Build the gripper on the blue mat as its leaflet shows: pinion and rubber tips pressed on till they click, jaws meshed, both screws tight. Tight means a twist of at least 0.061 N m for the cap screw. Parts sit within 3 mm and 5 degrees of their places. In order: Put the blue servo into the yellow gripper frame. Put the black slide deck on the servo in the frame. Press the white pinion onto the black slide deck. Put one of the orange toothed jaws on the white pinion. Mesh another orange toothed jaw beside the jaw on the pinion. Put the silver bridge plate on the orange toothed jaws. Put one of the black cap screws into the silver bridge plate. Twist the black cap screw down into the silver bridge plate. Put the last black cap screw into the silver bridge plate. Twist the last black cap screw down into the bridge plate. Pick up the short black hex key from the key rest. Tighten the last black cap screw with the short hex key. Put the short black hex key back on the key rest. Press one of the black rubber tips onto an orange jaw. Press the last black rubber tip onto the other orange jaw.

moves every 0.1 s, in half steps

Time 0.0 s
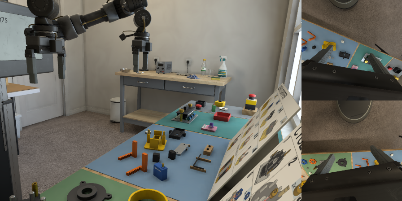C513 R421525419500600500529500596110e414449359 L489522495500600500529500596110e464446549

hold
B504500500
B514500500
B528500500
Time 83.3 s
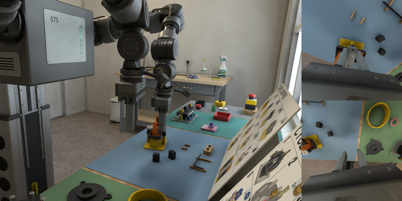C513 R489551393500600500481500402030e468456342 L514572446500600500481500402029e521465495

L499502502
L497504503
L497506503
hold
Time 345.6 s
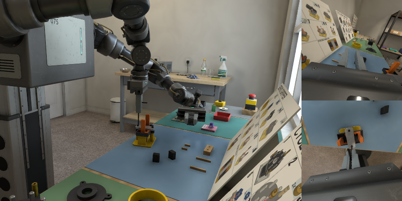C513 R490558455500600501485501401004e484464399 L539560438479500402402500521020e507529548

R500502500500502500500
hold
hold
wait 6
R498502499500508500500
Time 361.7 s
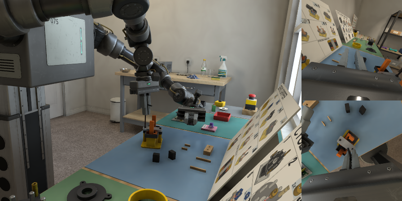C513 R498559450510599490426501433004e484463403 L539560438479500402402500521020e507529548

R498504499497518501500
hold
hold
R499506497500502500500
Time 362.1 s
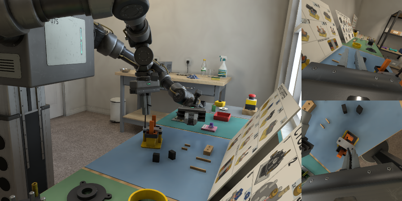C513 R498559450509599489423500437004e484464404 L539560438479500402402500521020e507529548

hold
hold
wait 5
R498506499500510500500
R498506499500520500500e500500506
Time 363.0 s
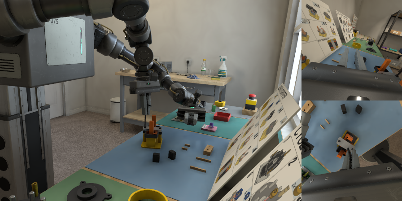C513 R498559450509599489420500440004e484464404 L539560438479500402402500521020e507529548

R499506497500526500500e496492514
R499506497500526500500e495486513
hold
R499506497500508500500
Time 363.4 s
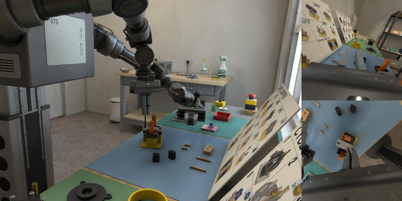C513 R498559450507599488413500451004e483462406 L539560438479500402402500521020e507529548

hold
hold
hold
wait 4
R498506499499510502500
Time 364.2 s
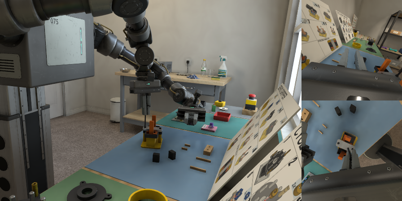C513 R498559450507599488413501451004e483462406 L539560438479500402402500521020e507529548

R498506499499520502500
R498504499500526500500
R498504499500526500500
R498506499500518500500
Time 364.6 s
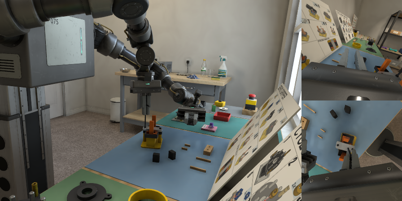C513 R498559450505599487406500465004e483463406 L539560438479500402402500521020e507529548

hold
hold
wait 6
R500506500500512500500
R500506500500520500500
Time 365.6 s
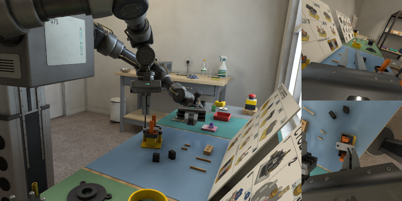C513 R498559450505599487405500469004e483463406 L539560438479500402402500521020e507529548

R498506499500526500500
R498506499500526500500e499498508
R498506499500518500500
hold
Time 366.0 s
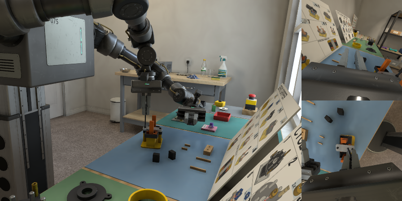C513 R497559450503599486401500483004e483463407 L539560438479500402402500521020e507529548

hold
hold
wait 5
R500506500500496500500
R502504501500490500500
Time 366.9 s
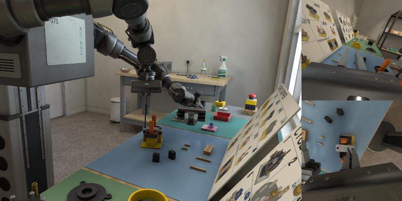C513 R497559450503599486401500483004e483463407 L539560438479500402402500521020e507529548

R502506501500486500500
R500506500500486500500
R500506500500484500500
R500506500500486500500
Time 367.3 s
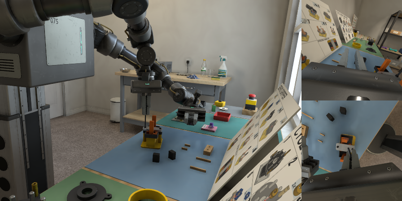C513 R498559450504599486404500473004e483462407 L539560438479500402402500521020e507529548

R500506500499490502500
hold
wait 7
R498504499
R498502499
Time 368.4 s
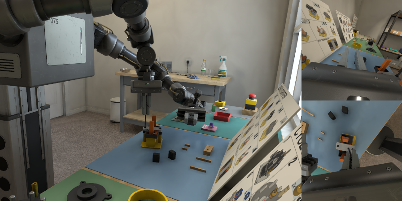C513 R498559450504599486405500470004e483462407 L539560438479500402402500521020e507529548

R498500499
R498498499
hold
R498496499
hold
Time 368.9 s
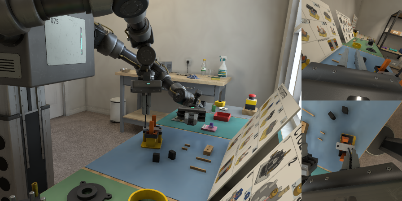C513 R498559450504599486405500470004e483462407 L539560438479500402402500521020e507529548

hold
hold
hold
hold
hold
R498498499
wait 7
R500494500
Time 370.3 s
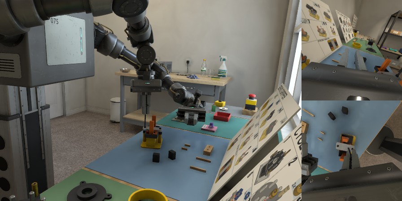C513 R497558450504599486405500470004e483461407 L539560438479500402402500521020e507529548

R503488499500498500500
R510486498501488498500
R517492496501476498500
R523496497500468500500
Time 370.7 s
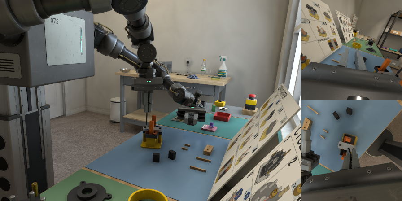C513 R500556450506599487408500461004e482459406 L539560438479500402402500521020e507529548

R528498496500466500500
R527498498500466500500
R525500497501466498500
R525500497500464500500
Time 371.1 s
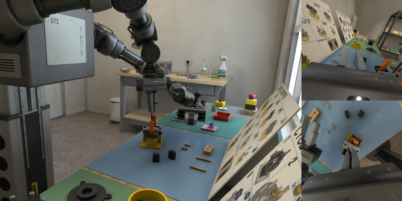C513 R505556449509599489420500441004e482458406 L539560438479500402402500521020e507529548

R525500497500466500500e497490503
R527500498500466500500e497490503
R527500498501466498500
R525500497501464498500e502502490
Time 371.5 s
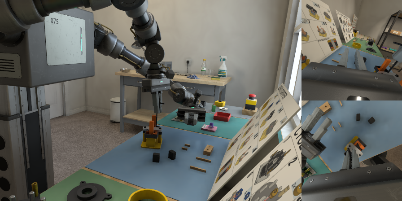C513 R510556449511599491435500424004e482457406 L539560438479500402402500521020e507529548

R523502497500468500500e505512487
R517504496500476500500e506516490
R512508498500486500500
R504508500500492500500
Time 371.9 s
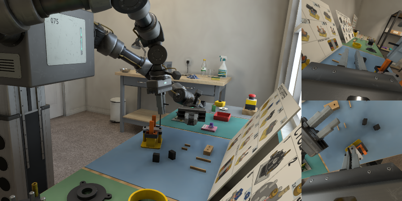C513 R513557448512599493447500415004e482459404 L539560438479500402402500521020e507529548

R502506501500496500500
hold
R500502500500498500500
hold
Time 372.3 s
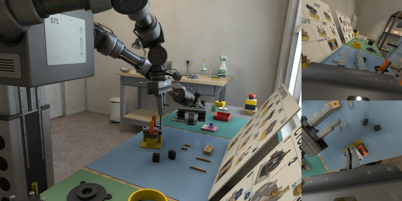C513 R513558448512599493449500414004e483459404 L539560438479500402402500521020e507529548

hold
hold
hold
hold
hold
hold
hold
R500500500
R500502500
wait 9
R500502500
hold
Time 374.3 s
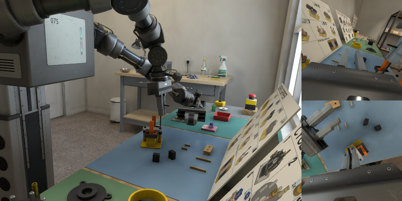C513 R513558449512599493449500414004e483460404 L539560438479500402402500521020e507529548

R499504502
hold
hold
hold
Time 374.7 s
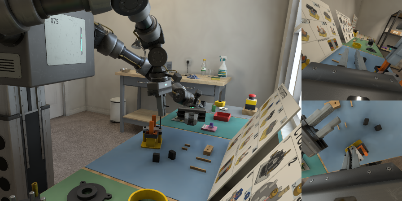C513 R513559449512599492449500414004e483460405 L539560438479500402402500521020e507529548

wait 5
R500502500
R500504500
hold
R500506500
hold
hold
R501506498500510500500
R499506497500520500500
R499506497500526500500
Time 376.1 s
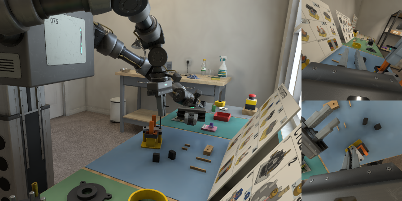C513 R513559449512599492444500417004e483461405 L539560438479500402402500521020e507529548

R499506497500524500500
R499506497500516500500
hold
R498506499500504500500
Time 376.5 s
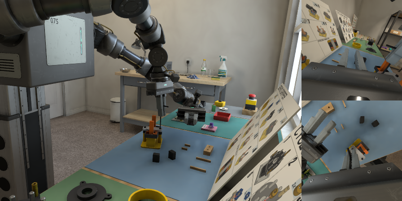C513 R513559448511599491436500423004e483462405 L539560438479500402402500521020e507529548

hold
hold
hold
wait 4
R500506500500508500500
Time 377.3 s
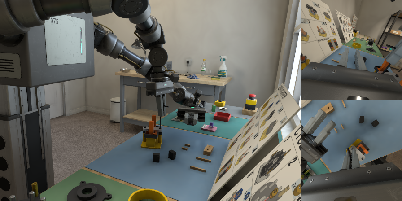C513 R513559448511599491435500424004e483462405 L539560438479500402402500521020e507529548

R500506500500514500500
R498506499500518500500
R498506499500518500500
R498506499500514500500
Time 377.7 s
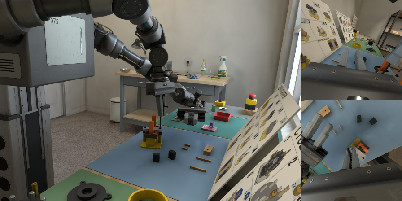C513 R513559448510599489428500431004e483463406 L539560438479500402402500521020e507529548

hold
hold
hold
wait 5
R500506500500508500500
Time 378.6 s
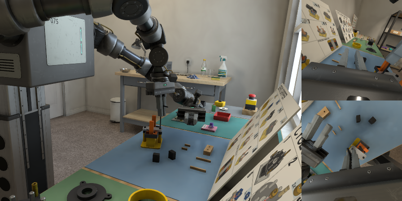C513 R513559448510599489426500432004e483463406 L539560438479500402402500521020e507529548

R500506500500514500500
R500506500501518498500
R500506500501518498500
R500506500500514500500
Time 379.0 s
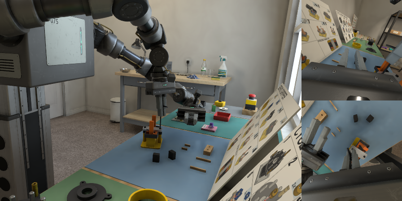C513 R513559448508599488419500441004e483464407 L539560438479500402402500521020e507529548

hold
hold
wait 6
R500506500501496498500
R500506500501490498500
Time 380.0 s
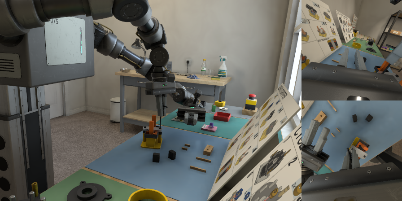C513 R513559448508599488419500441004e483464407 L539560438479500402402500521020e507529548

R500508500500484500500
R500508500500484500500
R500508500500484500500
R499508502500484500500
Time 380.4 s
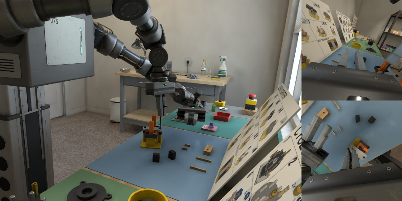C513 R513559448510599489425500433004e483463406 L539560438479500402402500521020e507529548

hold
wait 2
R500506500
hold
R501504498
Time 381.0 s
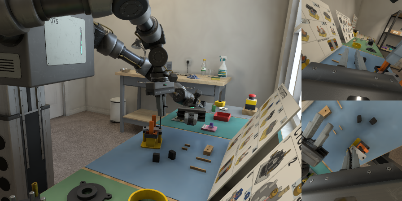C513 R513559448510599490428500430004e483463406 L539560438479500402402500521020e507529548

R499502497
hold
R499500497
R498498499
hold
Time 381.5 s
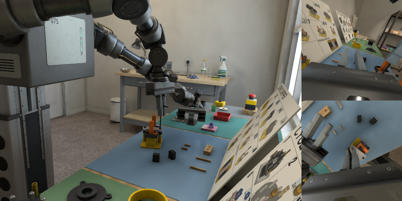C513 R513559448510599490428500430004e483463405 L539560438479500402402500521020e507529548

R500496500
hold
hold
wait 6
R500498500
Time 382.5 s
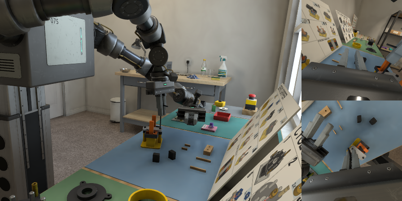C513 R513558448510599490428500430004e483462406 L539560438479500402402500521020e507529548

R500496500
R500494500
R498492499
R498492499
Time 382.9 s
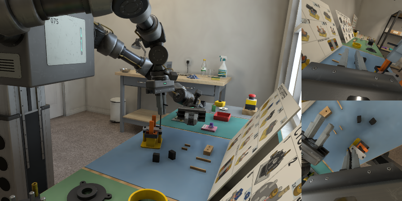C513 R513557448510599490428500430004e483462406 L539560438479500402402500521020e507529548

R498492499
R500494500
hold
hold
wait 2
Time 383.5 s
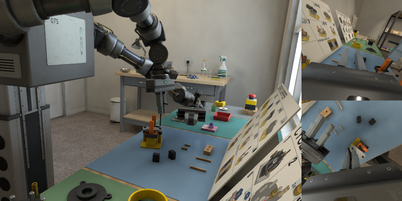C513 R513556448510599490428500430004e483461405 L539560438479500402402500521020e507529548

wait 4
R509496495
R519492486500498500500
R529490473500492500500e498486484
R533490464500486500500
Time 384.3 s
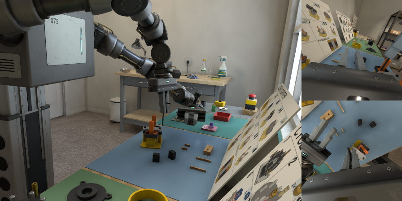C513 R516555446510599490430500429004e483460404 L539560438479500402402500521020e507529548

R530494459500476500500
R527500455500468500500
R527502451500462500500
R527502451501462498500
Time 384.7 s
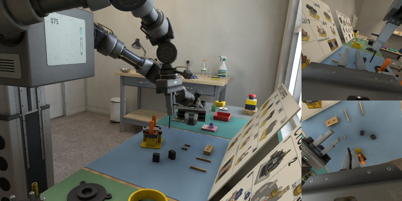C513 R522555438512599492445500417004e483458398 L539560438479500402402500521020e507529548

R526500453501464498500
R525500452500464500500 L499500497
R523502455500462500500 L497500492
R526504459500464500500 L494500482
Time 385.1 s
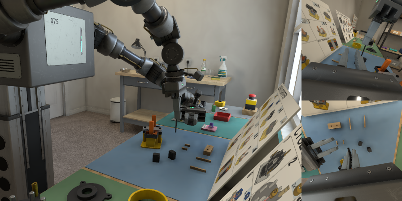C513 R527555429514599495467500406004e483457390 L539560437479500402402500521020e507529548

R534504466500474500500 L493502471
R540504471500486500500e505518489 L491502464
R537504483e506522496 L489500459
R526504489e504518500 L491500459
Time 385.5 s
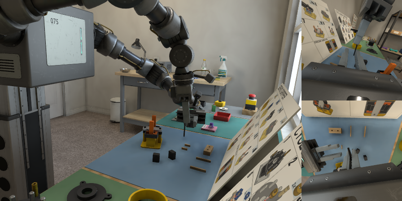C513 R533556423514599497479500402004e483459387 L537561431479500402402500521020e508530544

R515502495 L492498468
R510500498 L496498479
R507500499 L498498488
L499500493
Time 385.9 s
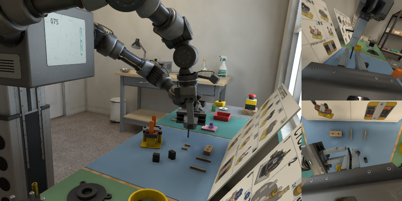C513 R536556422514599497479500402004e484461388 L536560426479500402402500521020e509531540

R501502498 L500500496
R501500498 L499500497
hold
L498500499
hold
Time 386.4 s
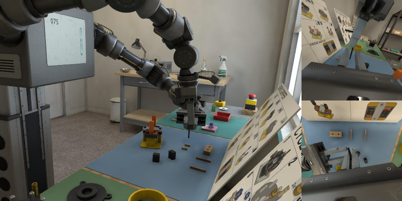C513 R536557422514599497479500402004e484461388 L536560426479500402402500521020e509531540

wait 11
L500498496
L498498490
L494498482
L493500480
